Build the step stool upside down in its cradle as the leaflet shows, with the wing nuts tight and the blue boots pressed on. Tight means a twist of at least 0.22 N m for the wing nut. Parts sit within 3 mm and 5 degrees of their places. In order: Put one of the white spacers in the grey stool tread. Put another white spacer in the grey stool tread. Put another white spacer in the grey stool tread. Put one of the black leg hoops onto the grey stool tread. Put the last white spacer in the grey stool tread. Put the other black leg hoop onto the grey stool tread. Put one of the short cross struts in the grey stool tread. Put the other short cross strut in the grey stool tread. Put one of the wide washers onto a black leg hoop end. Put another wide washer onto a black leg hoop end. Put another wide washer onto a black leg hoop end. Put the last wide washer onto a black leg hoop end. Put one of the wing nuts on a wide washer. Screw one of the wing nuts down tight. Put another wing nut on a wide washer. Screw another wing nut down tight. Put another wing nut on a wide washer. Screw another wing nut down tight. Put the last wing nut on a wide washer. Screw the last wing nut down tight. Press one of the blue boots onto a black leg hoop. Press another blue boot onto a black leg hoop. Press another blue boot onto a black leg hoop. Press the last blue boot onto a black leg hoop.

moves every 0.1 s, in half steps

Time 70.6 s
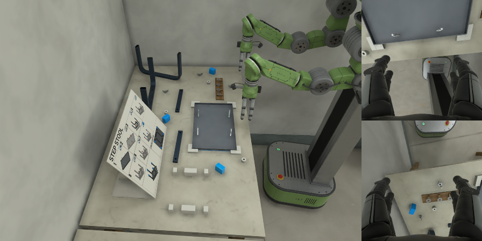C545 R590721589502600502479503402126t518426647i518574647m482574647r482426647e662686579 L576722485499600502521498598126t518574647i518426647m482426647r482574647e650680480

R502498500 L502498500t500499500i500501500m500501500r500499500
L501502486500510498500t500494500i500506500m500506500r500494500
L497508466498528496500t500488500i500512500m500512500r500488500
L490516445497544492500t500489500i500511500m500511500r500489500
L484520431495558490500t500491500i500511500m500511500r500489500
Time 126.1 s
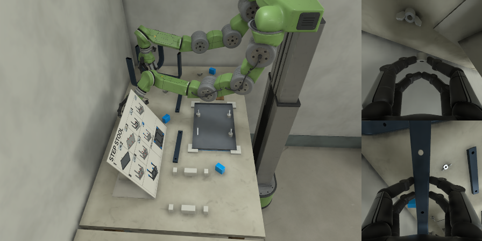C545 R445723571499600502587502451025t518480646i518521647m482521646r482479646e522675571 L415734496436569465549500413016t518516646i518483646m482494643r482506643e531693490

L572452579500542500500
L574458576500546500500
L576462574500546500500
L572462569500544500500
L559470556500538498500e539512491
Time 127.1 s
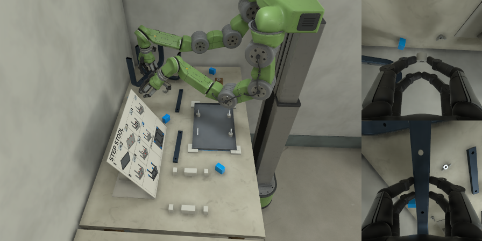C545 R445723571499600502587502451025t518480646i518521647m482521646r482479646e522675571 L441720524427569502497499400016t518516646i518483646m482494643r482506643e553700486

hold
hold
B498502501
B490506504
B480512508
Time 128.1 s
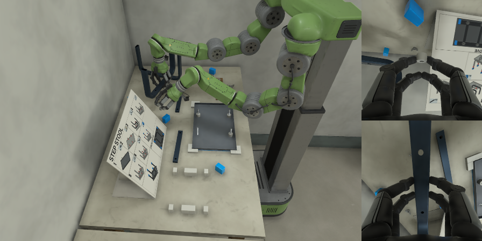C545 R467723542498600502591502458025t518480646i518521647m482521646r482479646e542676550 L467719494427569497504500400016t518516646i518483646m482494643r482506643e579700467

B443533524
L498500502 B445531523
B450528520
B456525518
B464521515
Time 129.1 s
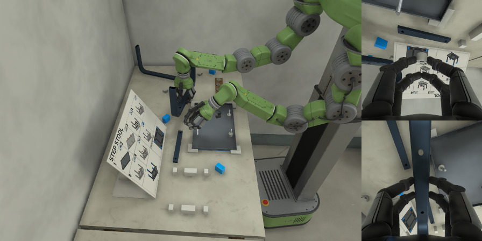C545 R496724509498600502594502466025t518480646i518521647m482521646r482479646e572675522 L500720462428569490514500401016t518516646i518483646m482494643r482506643e617700443

hold
hold
hold
hold
R502496500
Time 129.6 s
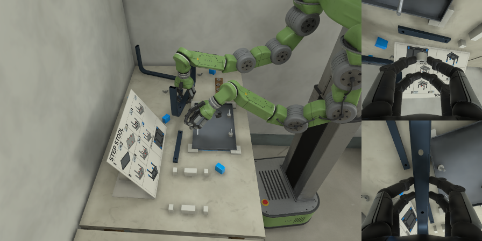C545 R497723509498600502594503466025t518480646i518521647m482521646r482479646e573676522 L501719462428569490514500401016t518516646i518483646m482494643r482506643e618700443

hold
hold
L515510515500506500500
L530524530500514500500
L538534543500520500500
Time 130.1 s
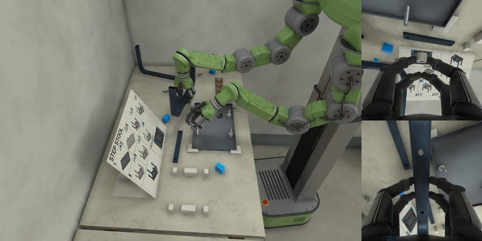C545 R496723509498600502594502466025t518480646i518521647m482521646r482479646e573676522 L504723466428569494507499400016t518516646i518483646m482494643r482506643e620701443

L538536547500522500500
L531532540500520500500
L522522528500516500500
L513510515
L508504505500504500500
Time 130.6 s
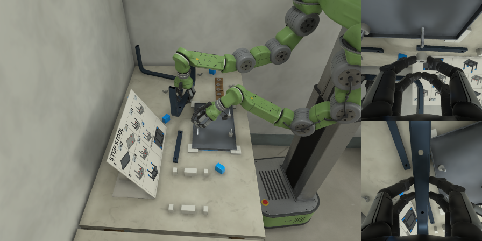C545 R496723509498600502594502466025t518480646i518521647m482521646r482479646e572676522 L510730475428569504494499400016t518516646i518483646m482494643r482506643e626704441

L506500502
hold
hold
hold
L502502498
L500506498
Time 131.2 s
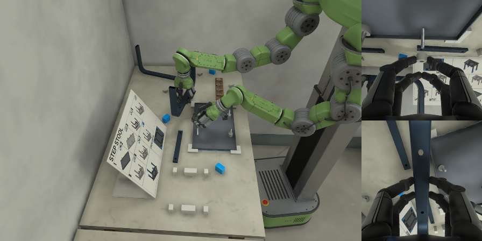C545 R496723509498600502594502466025t518480646i518521647m482521646r482479646e573676522 L510730475428569504493499400016t518516646i518483646m482494643r482506643e627704441

L500508498
L500508498
L502510498
L504510498
L504510500
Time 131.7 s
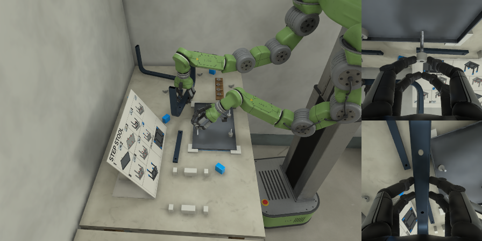C545 R496723509498600502594502466025t518480646i518521647m482521646r482479646e573676522 L510733474428569504493499400016t518516646i518483646m482494643r482506643e627705441

L502510500
L502510500
L502510500
L504510500
L504508500
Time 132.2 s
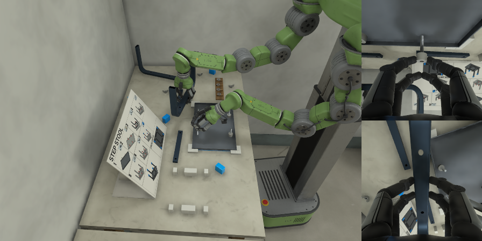C545 R496723509498600502594502466025t518480646i518521647m482521646r482479646e573676522 L510736474428569504493499400016t518516646i518483646m482494643r482506643e627705441

L502508500
L502508500
L502508498
L502510498
L502510500
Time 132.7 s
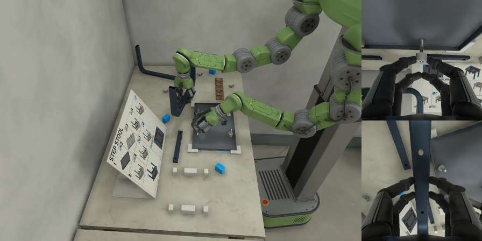C545 R496723509498600502594502466025t518480646i518521647m482521646r482479646e573676522 L510739474428569504493499400016t518516646i518483646m482494643r482506643e628706441

L502510500
L502510500
L504510500
L504508500
L502508500
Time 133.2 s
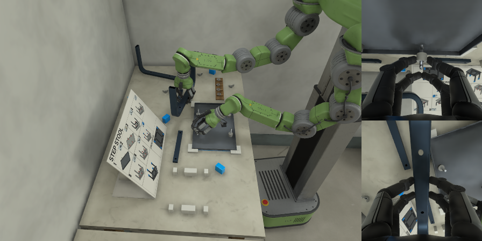C545 R496723509498600502594502466025t518480646i518521647m482521646r482479646e573676522 L510742474428569504493499400016t518516646i518483646m482494643r482506643e628706441

L500508500
L500510500
L502510500
L504512500
L504512500
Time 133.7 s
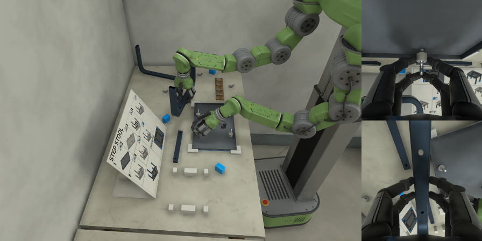C545 R496723509498600502594502466025t518480646i518521647m482521646r482479646e573676522 L510745474428569504493499400016t518516646i518483646m482494643r482506643e628707441

L504512498
L502508498
L502506500
L502504500
hold
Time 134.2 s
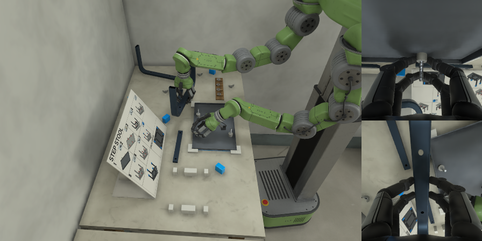C545 R496723509498600502594502466025t518480646i518521647m482521646r482479646e573676522 L510747474428569504493499400016t518516646i518483646m482494643r482506643e628707441

L502502498
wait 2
Lt500495499i500508498m500503499r500497499
L502504500t501500500i500501500m500501500r500499500
Lt500501500i500499500m500499500r500501500
L502500500t500501500i500498500m500498500r500502500
L504480500t500502500i500498500m500498500r500502500
L506456500500502498500t500503500i500497500m500497500r500503500
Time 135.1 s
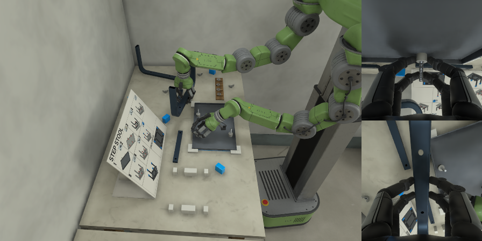C545 R496723509498600502594502466025t518480646i518521647m482521646r482479646e572676522 L510747474428569504493499400021t518518646i518481646m482492643r482508643e628707441

L514432495499508490500t500509500i500492500m500487502r500513502
R506496496500498500500 L523424486498512480500m500485502r500515502
R516508479500492500500 L523436458496518470500i500495500m500486502r500513502
R527524460500482500500 L521456430493524464500r500508501
R535536441500474500500 L519474406491528463500m500495501r500505501
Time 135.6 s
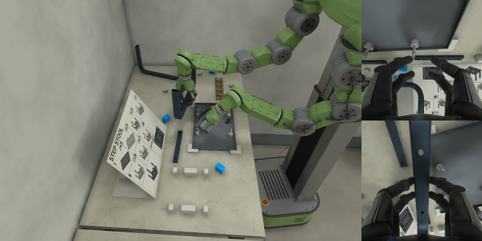C545 R499726505498600502596502472025t518480646i518521646m482521646r482479646e575678520 L515732467444582510480499402037t518527646i518473646m482476646r482524646e624701439

R539538433500472500500 L520488394491528465500
R533532439500476502500 L525496392491526469500
R527522456500482502500 L534502393490524475500
R516510473500490500500 L542508392490522479500
R509502487 L546514394491520483500
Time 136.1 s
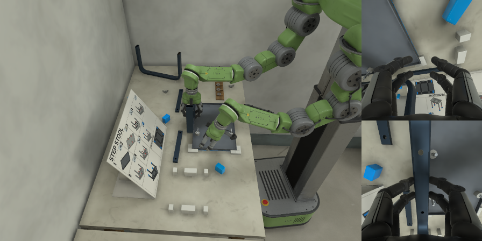C545 R506735491498600502600502491025t518480646i518521646m482521646r482479646e580683515 L524732439469594514458499409037t518527646i518473646m482473646r482527646e617695433

R504496498498498500500 L548516400493518485500
L551518404493518487500
R502496502 L551514406493516489500
L555514403491514491500
L559520407493510493500
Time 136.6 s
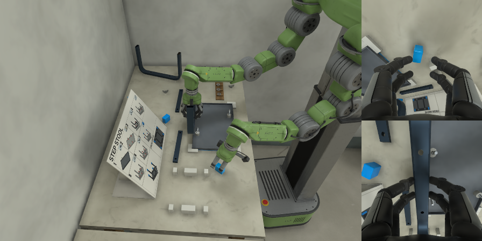C545 R506735491498600501600502492025t518480646i518521646m482521646r482479646e580683515 L535736415480597512445499416037t518527646i518473646m482473646r482527646e619695427

Rt500527488i500461477 L559528415495508492500
L549528434496506494500
L534520453
L522512474496502498500
L513504491
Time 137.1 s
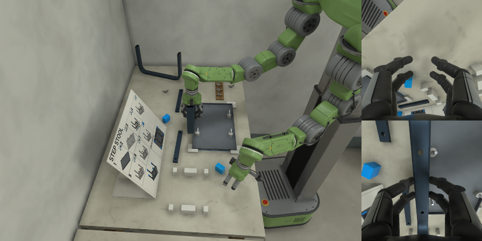C545 R506735490498600501600502492025t518479647i518521646m482521646r482479646e580683515 L548743397485598510440499420037t518527646i518473646m482473646r482527646e623697424

hold
hold
hold
L502498500
R508496499
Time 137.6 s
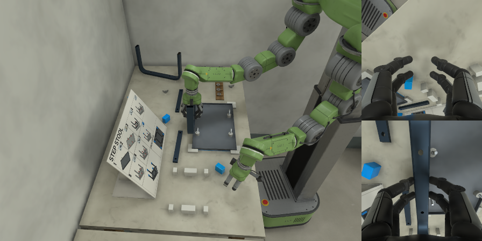C545 R506735491498600501600502492025t518479647i518521646m482521646r482479646e580683515 L548743396486599509440499420037t518527646i518473646m482473646r482527646e623697424

R512496499
R514496501
R514496501
R516498499
R514496499
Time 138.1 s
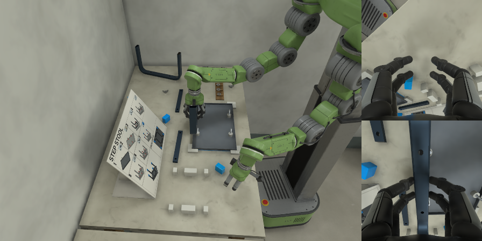C545 R509735490498600501600503492025t518479647i518521646m482521646r482479646e583685515 L549743396486599509440499420037t518527646i518473646m482473646r482527646e623697424

R514494499
R514496501
R514496501
R514498501
R512498501
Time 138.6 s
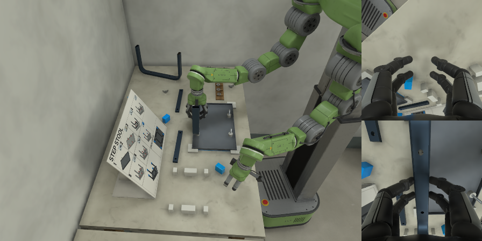C545 R512735490498600501600503492025t518479647i518521646m482521646r482479646e585686516 L548743396486599509440499420037t518527646i518473646m482473646r482527646e623697424

R512498501
R510502501
R506506500
R502506502
R502506502
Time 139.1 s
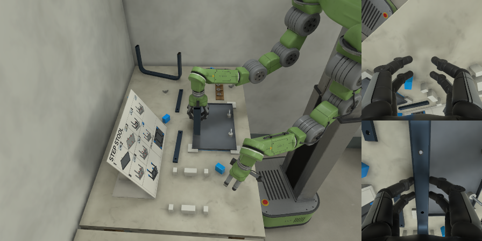C545 R514737490498600501600502492025t518479647i518521646m482521646r482479646e587688516 L548743396486599509440499420037t518527646i518473646m482473646r482527646e623697424

R502506502
R502508500
R502508500
R504508502
R504508502
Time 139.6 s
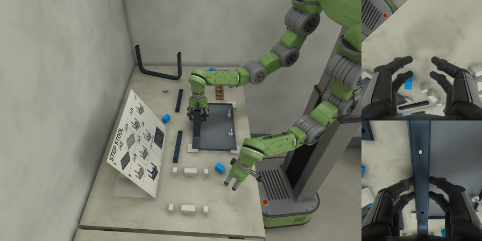C545 R514740490498600501600502492025t518479647i518521646m482521646r482479646e587689516 L548743396486599509440499420037t518527646i518473646m482473646r482527646e623697424

R504508502
R502508502
R502508504
R502506504
R502506502
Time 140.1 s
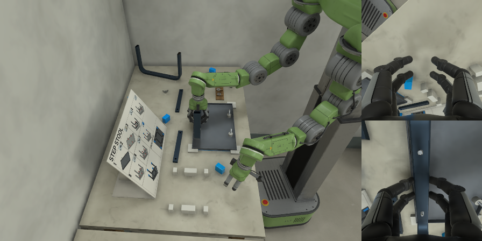C545 R514743490498600501600502492025t518479647i518521646m482521646r482479646e587690516 L548743396486599509440499420037t518527646i518473646m482473646r482527646e623697424

R502506502
R502506502
R502506502
R502506502
R502504504
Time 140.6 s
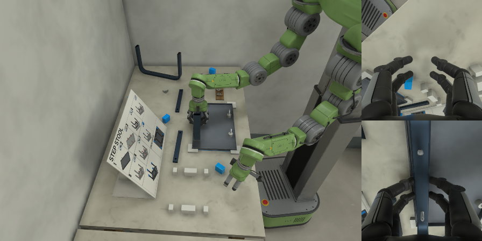C545 R514746490498600501600502492025t518479647i518521646m482521646r482479646e587691516 L548743396486599509440499420037t518527646i518473646m482473646r482527646e623697424

R502504504
hold
hold
hold
R502504502t500521492i500469484m500470486r500529487 L502472502
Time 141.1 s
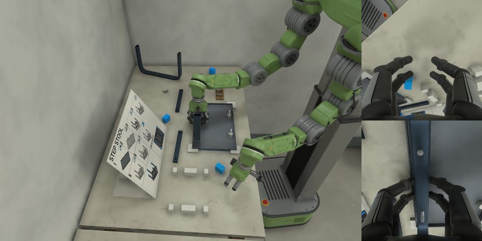C545 R514747490497600501600503492025t518479647i518521646m482521646r482479646e588691516 L549743396486599509440499420037t518527646i518473646m482473646r482527646e623697424

Rt500507498i500489496m500489497r500511497 L502448502
R504504502t500499500i500500501m500500501r500499500 L502444500
Rt500499500i500501500m500501500r500499500 L502456502
Rt500498500i500501500m500501500r500499500 L500468502
Rt500498500i500501500m500502500r500499500 L500482502
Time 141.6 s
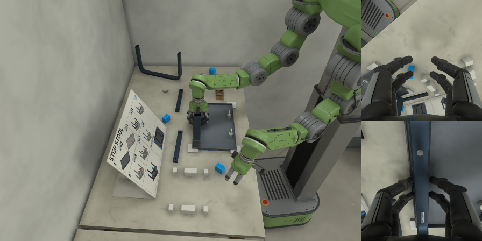C545 R514747490498600501600502492031t518476647i518523647m482523647r482477647e588692516 L549731396485599509440498420037t518527646i518473646m482473646r482527646e622692423

Rt500495500i500505500m500505500r500495500
R502496502t500490500i500512500m500511500r500488500 L502496502
R502480502t500489500i500512500m500511500r500484500
R496462504r500490500
R483446517500496500500r500497500
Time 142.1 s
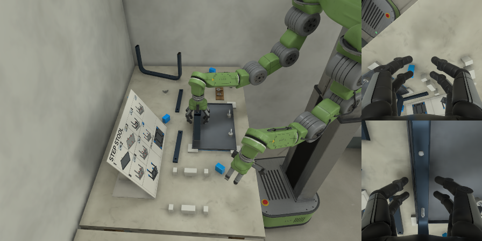C545 R513742490497600501600503492055t518464647i518535647m482535647r482463647e587690516 L549731396486599509440499420037t518527646i518473646m482473646r482527646e621692423

R467442535500490500500
R448448550500484500500
R437460563500480500500r500501500
R433474572500478500500
R434484577500478500500
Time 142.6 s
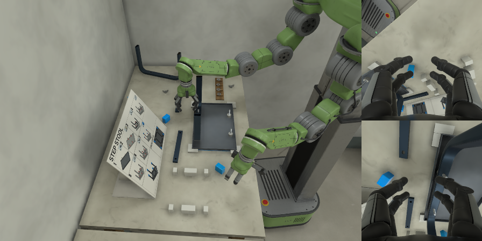C545 R498732505498600500600502509056t518464647i518536647m482535647r482464647e575680520 L548731396486599509440499420037t518527646i518473646m482473646r482527646e621692423

R444492583500476500500
R459500592500476502500
R480506598500476502500
R496508603500476502500
R516508597500478502500
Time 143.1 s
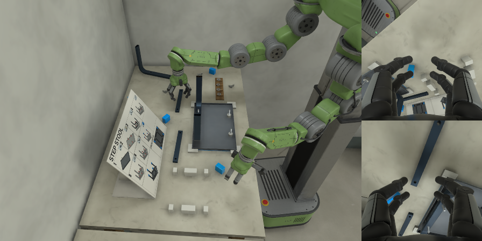C545 R490733527498600500596502528056t518464647i518536647m482535647r482464647e568674531 L548731396486599509440499420037t518527646i518473646m482473646r482527646e622692423

R529510586500480502500
R531508566502486502500
R528506548502490500500
R518502527
R509500513500498500500
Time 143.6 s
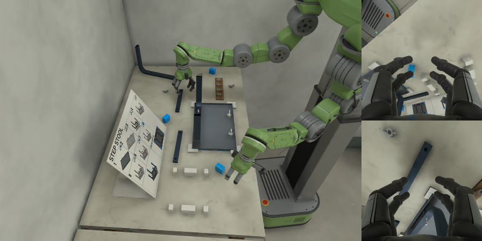C545 R496735543497600500592503540056t518464647i518536647m482535647r482464647e574678538 L549731396486599509440499420037t518527646i518473646m482473646r482527646e622692423

hold
hold
hold
hold
B501497502
B503488509
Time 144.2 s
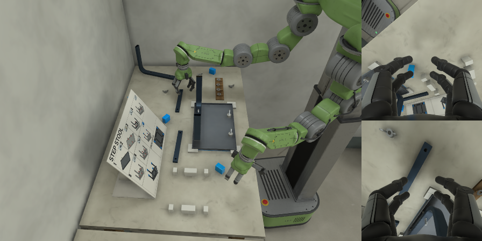C545 R496735543497600500591503540056t518464647i518536647m482535647r482464647e574679538 L549731396485598509440499420037t518527646i518473646m482473646r482527646e621692423

B507476518
B512463527
B515453534
R499504510 B518446539
B519443542
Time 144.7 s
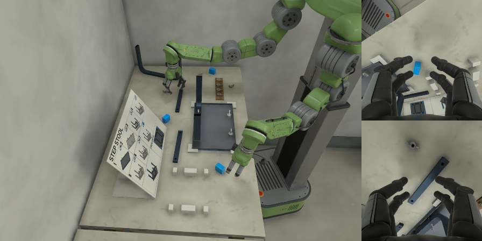C545 R481735547497600499586503551056t518464647i518536647m482535647r482464647e561679549 L550731406485599507450498414037t518527646i518473646m482473646r482527646e620692439

B519442542
B518446540
B516452536
L504500496 B513461529
B509471521
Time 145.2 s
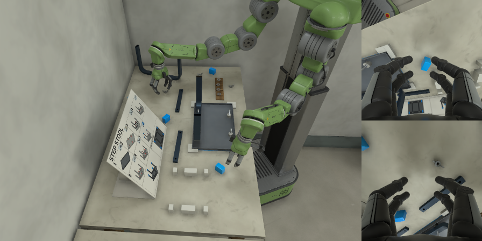C545 R463735548498600499579503561056t518464647i518536647m482535647r482464647e541679560 L550731417484599505461498408037t518527646i518473646m482473646r482527646e615692460

B505484512
hold
hold
hold
hold
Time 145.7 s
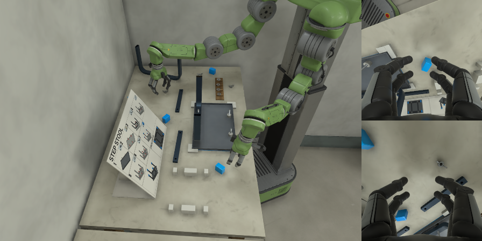C545 R462734546497600499578503563056t518464647i518536647m482535647r482464647e538679562 L551731417483598505463499407037t518527646i518473646m482473646r482527646e614692463

hold
hold
hold
hold
hold
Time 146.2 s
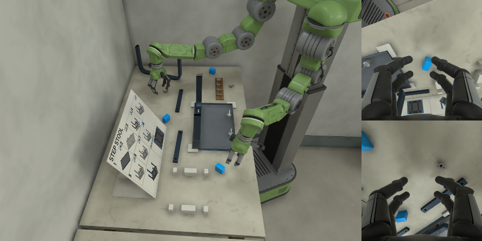C545 R461735547498600499578503562056t518464647i518536647m482535647r482464647e538679562 L550731418484599505463499407037t518527646i518473646m482473646r482527646e613692463

R504500528500494500500
R503506558500486500500
R501508586500478500500
R502508602500474500500
R503506610500474500500
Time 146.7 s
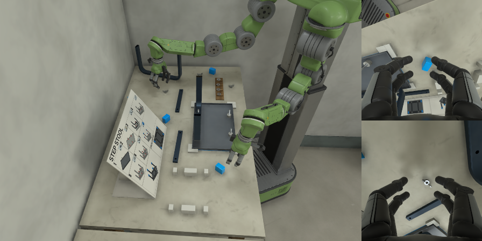C545 R462737566498600498567503575056t518464647i518536647m482535647r482464647e539680569 L550731418484599505463499407037t518527646i518473646m482473646r482527646e614692463

R503508610500474500500
R503504612502474500500
R505504612502474500500
R504506606500474500500
R506508598500474500500
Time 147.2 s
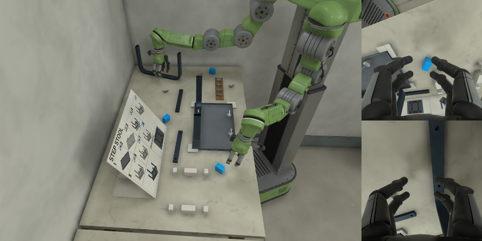C545 R463739594499600497547503588056t518464647i518536647m482535647r482464647e539678582 L550731418484599505463499407037t518527646i518473646m482473646r482527646e613692463

R504506580502480502500
R503502558502486502500
R503500532
R501496512500496500500
R502498502
